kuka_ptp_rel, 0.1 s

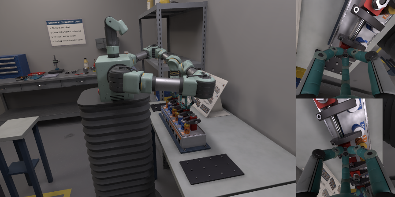R joints 83 23 -83 113 -134 119 99, 423 -52 178, 0 0 -100, -65 76 0, 12, tips 0 -14 145, 12 6 146, -12 7 146. L joints 102 40 -107 120 -115 92 -71, 424 171 177, 0 0 -100, -53 -85 0, 12, tips 0 13 146, 12 -7 146, -12 -7 146. Torso joints 458. Base. Camera 34 -1056 625, 15 93 -34, 98 -18 -6

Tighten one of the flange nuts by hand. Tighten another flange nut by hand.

R: PTP_REL {A1 -1.23, A2 -0.12, A3 1.78, A4 0.34, A5 -2.26, A6 2.64, A7 9.58}
R: GRIP(0.0)
L: PTP_REL {A1 0.97, A2 -0.36, A3 -1.26, A4 0.14, A5 0.82, A6 -1.22, A7 -11.40}
L: GRIP(0.0)
